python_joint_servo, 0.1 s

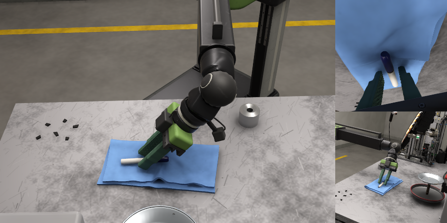R joints -42 345 -40 -86 -94, 812 473 25, 48 -43 -77, 67 74 1, 30. Torso joints 572. Camera 1201 975 756, -50 -54 -68, -71 71 -4
arm.servo_j([-0.738, 0.345, -0.694, -1.505, -1.640])
arm.gripper.move(0.030)
torso.move(0.572)

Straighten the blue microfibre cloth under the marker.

torso.move(0.590)
